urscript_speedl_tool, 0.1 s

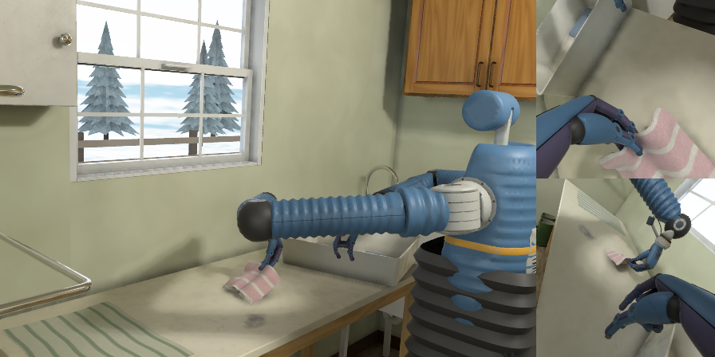R 319 573 1841, -8 100 0, -100 -8 -4, 19, tips 17 17 144, 15 66 142, 7 36 77, -9 31 71. L 21 622 1807, -30 90 -32, -61 -44 -66, 2, tips 14 -25 145, 23 -42 142, 5 -42 142, -11 -42 137. Camera 703, 1 16 99, 100 -5 0

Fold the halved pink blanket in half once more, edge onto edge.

speedl(in_tool([0.000, 0.000, 0.000, 0.00, 0.00, 0.00]), a=5) # right
rq_move(215) # right
set_thumb([0.000, 0.000, 0.000]) # right
set_index([0.000, 0.000, 0.000]) # right
set_middle([0.000, 0.000, 0.000]) # right
set_ring([0.000, 0.000, 0.000]) # right
speedl(in_tool([0.002, -0.048, 0.013, -0.17, 0.02, 0.01]), a=5) # left
rq_move(255) # left
set_thumb([0.000, 0.000, 0.000]) # left
set_index([0.000, 0.000, 0.000]) # left
set_middle([0.000, 0.000, 0.000]) # left
set_ring([0.000, 0.000, 0.000]) # left
